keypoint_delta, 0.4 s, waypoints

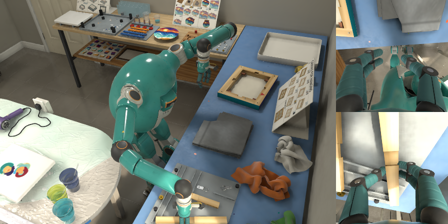R -6 1191 622, 0 100 0, -3 0 -100, 22, tips 0 -20 145, 12 20 146, -12 20 146. L 134 975 1314, 1 100 0, -53 1 -85, 40, tips 0 29 146, 12 -28 147, -12 -28 147. Base. Camera 2027, -4 67 74, 100 7 0

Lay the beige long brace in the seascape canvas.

R520457528499501483501500513t500519492i500486496m500485495 L500500500498500497502500504t500500500i500500500m500500500 B500500500
